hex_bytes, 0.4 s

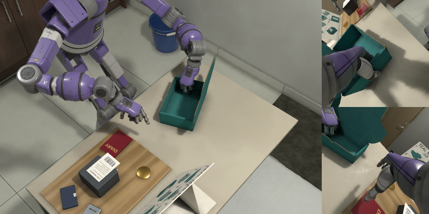R -145 1319 994, 3 100 0, 96 -3 -28, 70, tips 15 -12 123, 15 105 124, 6 43 74, -10 40 66. L 99 1422 1264, 19 97 17, 54 -24 80, 5, tips 16 -36 124, 22 -58 124, 5 -54 125, -10 -42 58. Base. Camera 2246, -2 78 63, 100 3 0

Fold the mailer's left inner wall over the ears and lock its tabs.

5A95B58E78247DAB4E4458008008008008008008008008008008008007B47587E681F7A2993FFF7F38017FB8008008008027F48017FF7F37F0800800800
